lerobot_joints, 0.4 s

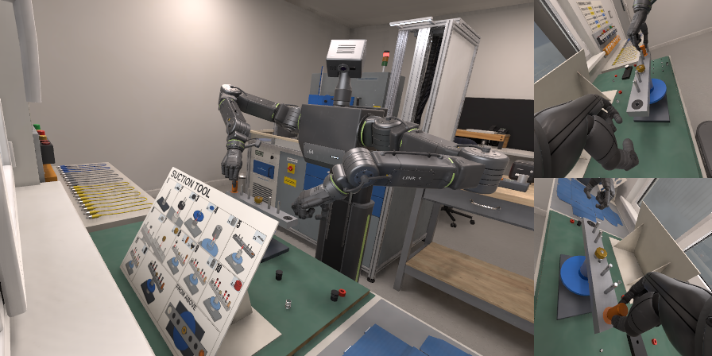R joints 117 53 -128 129 69 -37 40, 441 -125 987, -2 -2 -100, 72 70 -3, 6, tips 12 26 104, 13 53 105, 6 37 56, -8 34 50, -18 33 46. L joints 67 71 -72 113 107 -57 -17, 441 211 981, -21 -16 -96, -57 82 0, 17, tips 14 -19 90, 14 -60 92, 5 -37 62, -8 -34 55, -18 -33 50. Torso joints 739. Base. Camera 992 625 1273, -66 -70 -27, -74 66 8
{"right_j1.pos": 117.1, "right_j2.pos": 53.4, "right_j3.pos": -128.3, "right_j4.pos": 128.5, "right_j5.pos": 69.2, "right_j6.pos": -37.3, "right_j7.pos": 40.1, "right_grip.pos": 8, "right_thumb_x.pos": 11.7, "right_thumb_y.pos": 26.3, "right_thumb_z.pos": 103.7, "right_index_x.pos": 12.7, "right_index_y.pos": 53.4, "right_index_z.pos": 105.1, "right_middle_x.pos": 5.7, "right_middle_y.pos": 36.8, "right_middle_z.pos": 56.3, "right_ring_x.pos": -7.9, "right_ring_y.pos": 33.7, "right_ring_z.pos": 50.5, "right_little_x.pos": -17.5, "right_little_y.pos": 33.4, "right_little_z.pos": 45.7, "left_j1.pos": 67.1, "left_j2.pos": 71.0, "left_j3.pos": -72.2, "left_j4.pos": 112.6, "left_j5.pos": 106.6, "left_j6.pos": -56.9, "left_j7.pos": -17.0, "left_grip.pos": 21, "left_thumb_x.pos": 14.1, "left_thumb_y.pos": -19.0, "left_thumb_z.pos": 90.5, "left_index_x.pos": 13.9, "left_index_y.pos": -60.1, "left_index_z.pos": 91.6, "left_middle_x.pos": 5.4, "left_middle_y.pos": -36.6, "left_middle_z.pos": 61.9, "left_ring_x.pos": -8.3, "left_ring_y.pos": -33.9, "left_ring_z.pos": 55.1, "left_little_x.pos": -17.6, "left_little_y.pos": -33.0, "left_little_z.pos": 50.0, "t1.pos": 739.3, "forward.pos": 0.0, "left.pos": 0.0, "turn_left.pos": 0.0}

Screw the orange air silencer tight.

{"right_j1.pos": 111.4, "right_j2.pos": 39.3, "right_j3.pos": -120.0, "right_j4.pos": 133.5, "right_j5.pos": 54.8, "right_j6.pos": -78.9, "right_j7.pos": 113.7, "right_grip.pos": 0, "right_thumb_x.pos": 13.7, "right_thumb_y.pos": 35.4, "right_thumb_z.pos": 101.2, "right_index_x.pos": 14.6, "right_index_y.pos": 40.7, "right_index_z.pos": 101.1, "right_middle_x.pos": 5.7, "right_middle_y.pos": 36.8, "right_middle_z.pos": 54.3, "right_ring_x.pos": -7.9, "right_ring_y.pos": 33.7, "right_ring_z.pos": 48.5, "right_little_x.pos": -17.6, "right_little_y.pos": 33.4, "right_little_z.pos": 43.7, "left_j1.pos": 67.0, "left_j2.pos": 71.1, "left_j3.pos": -72.2, "left_j4.pos": 112.7, "left_j5.pos": 106.6, "left_j6.pos": -56.7, "left_j7.pos": -17.1, "left_grip.pos": 21, "left_thumb_x.pos": 13.3, "left_thumb_y.pos": -18.5, "left_thumb_z.pos": 90.5, "left_index_x.pos": 13.9, "left_index_y.pos": -60.1, "left_index_z.pos": 91.6, "left_middle_x.pos": 5.4, "left_middle_y.pos": -36.7, "left_middle_z.pos": 61.5, "left_ring_x.pos": -8.4, "left_ring_y.pos": -33.8, "left_ring_z.pos": 55.0, "left_little_x.pos": -17.8, "left_little_y.pos": -33.0, "left_little_z.pos": 49.7, "t1.pos": 739.9, "forward.pos": -0.1, "left.pos": -0.1, "turn_left.pos": 0.0}
